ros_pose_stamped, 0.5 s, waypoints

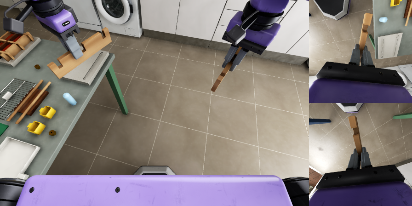R 422 -219 329, 0 0 -100, 60 80 0, 11. L 471 241 329, 0 0 -100, 61 80 0, 11. Base. Head 0 60. Camera 118 -1 633, 50 0 -87, 0 -100 0
right_pose: {position: {x: 0.4219, y: -0.2188, z: 0.3292}, orientation: {x: -0.318, y: -0.948, z: 0.002, w: 0.002}}
right_gripper: {position: 0.0112}
left_pose: {position: {x: 0.4706, y: 0.2410, z: 0.3287}, orientation: {x: -0.320, y: -0.948, z: 0.001, w: 0.002}}
left_gripper: {position: 0.0112}
base: {forward: 0.0000, left: 0.0000, turn_left: 0.000}
head: {pan: -0.001, tilt: 1.050}

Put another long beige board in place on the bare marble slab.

right_pose: {position: {x: 0.4207, y: -0.2185, z: 0.3300}, orientation: {x: -0.318, y: -0.948, z: -0.001, w: 0.001}}
right_gripper: {position: 0.0000}
left_pose: {position: {x: 0.4694, y: 0.2413, z: 0.3294}, orientation: {x: -0.318, y: -0.948, z: 0.001, w: -0.001}}
left_gripper: {position: 0.0000}
base: {forward: 0.1011, left: 0.0078, turn_left: 0.158}
